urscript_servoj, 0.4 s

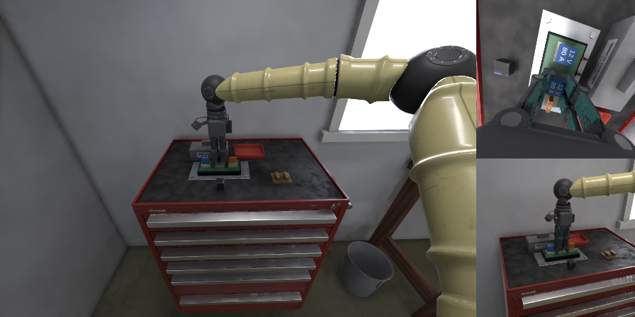R joints 123 18 70 93 121 81 -25, 715 78 75, 1 1 -100, 100 3 1, 27. Torso joints 505. Camera 138 0 416, 85 1 -53, 1 -100 0
servoj([2.1552, 0.3139, 1.2190, 1.6258, 2.1161, 1.4065, -0.4360])
rq_move(194)
set_torso([0.505])

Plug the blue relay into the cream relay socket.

servoj([2.1354, 0.3137, 1.2067, 1.6326, 2.1052, 1.3909, -0.4351])
rq_move(254)
set_torso([0.504])
